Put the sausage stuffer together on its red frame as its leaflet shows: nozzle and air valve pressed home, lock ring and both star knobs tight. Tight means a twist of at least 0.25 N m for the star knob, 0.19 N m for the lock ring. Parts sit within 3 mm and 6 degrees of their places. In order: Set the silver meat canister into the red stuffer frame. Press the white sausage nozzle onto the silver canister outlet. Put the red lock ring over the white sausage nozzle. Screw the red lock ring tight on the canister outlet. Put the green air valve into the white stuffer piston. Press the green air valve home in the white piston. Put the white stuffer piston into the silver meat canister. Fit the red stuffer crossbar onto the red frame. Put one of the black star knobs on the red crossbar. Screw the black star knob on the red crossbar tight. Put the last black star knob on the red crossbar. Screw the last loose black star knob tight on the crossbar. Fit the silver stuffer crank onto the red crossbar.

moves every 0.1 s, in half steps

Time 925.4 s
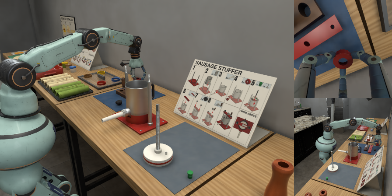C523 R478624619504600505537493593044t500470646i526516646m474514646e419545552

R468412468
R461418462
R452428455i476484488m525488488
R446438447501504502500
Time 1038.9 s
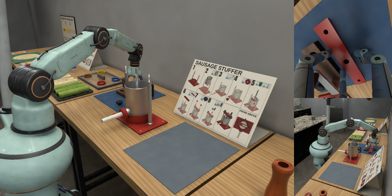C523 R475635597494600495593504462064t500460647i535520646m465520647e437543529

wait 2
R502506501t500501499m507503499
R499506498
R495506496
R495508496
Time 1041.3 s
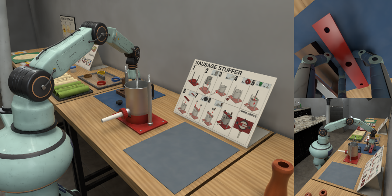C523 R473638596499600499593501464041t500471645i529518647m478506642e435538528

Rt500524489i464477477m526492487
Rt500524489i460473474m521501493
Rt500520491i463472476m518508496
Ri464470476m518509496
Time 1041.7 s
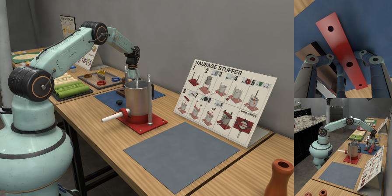C523 R473638596499600499593501464034t500478643i530521647m484500640e435538528

Rt501518492i465469477m519511496
Rt501516493i467469478m517513497
Rt501514494i468469479m516516498
Rt501513494i470469480m514519498
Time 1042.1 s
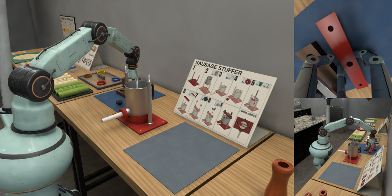C523 R473638596499600499593500463034t500478643i531520647m484501641e435538528

Rt501510496i473470483m512518499
R499496502t501509496i474471483m510518499
R499490502t501508496i474472484m508517500
R499482502t501508497i474473485m507516500
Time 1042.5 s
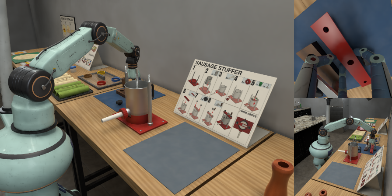C523 R473638596499600499593500463037t500477644i536517647m485507642e435538528

R498476499t500512494i464483485m513494492
R498470499t500514493i461484483m516490490
R500464500m516490489
R502472501m516496491
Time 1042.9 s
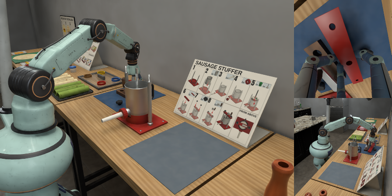C523 R473631596499600500593501463033t500480642i531521647m484499640e435535527

Rt500510496i467477483m516502493
Rt500509497i470476484m514506496
hold
Rt500507497i472476485m512508497
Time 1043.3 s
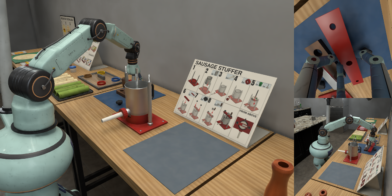C523 R473631596499600499593501463033t500480643i531520647m485499640e435534527

R501498496t500506497i474477487m511509498
R504498493499498498500t500505498i476478488m510511499
R511498484499496496500t500505498m509511499
R517500476497494495500t500504498i475480488m508511499
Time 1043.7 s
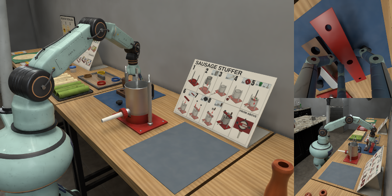C523 R475631594501600499594499465033t500480643i535518648m486502641e435533526

R523500469497494495500i474482489
R524502465496492493500
R524502465496490493500t500506498i470482487m510507497
R524504465496490493500t500507497i468481485m512505496
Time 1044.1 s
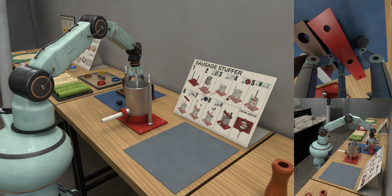C523 R481632586505600496596494471034t500479643i536517648m485504641e436530523

R523504463496490493500
R522504460496490493500i468482485m511506496
R521502464495492495500t500506498i468482486m511506497
R519502470495494495500
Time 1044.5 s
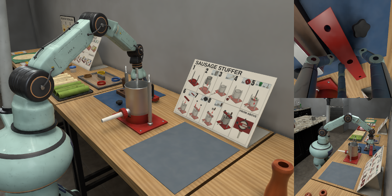C523 R486634578510599494597489478034t500480643i535517648m485504641e438527520

R512502479497496495500
R508498486499496496500t500505498i469483487m511507497
Rt500504498i470483487m510508497
R501496498i471484488m509509498
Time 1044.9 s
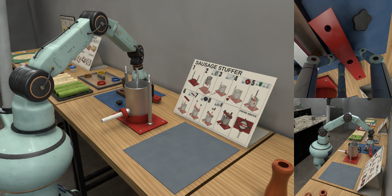C523 R488634576512599493597487480034t500480643i535518648m485504641e438526519

Rt500503499i472484488
hold
Ri471484488
R498502499
R498506499
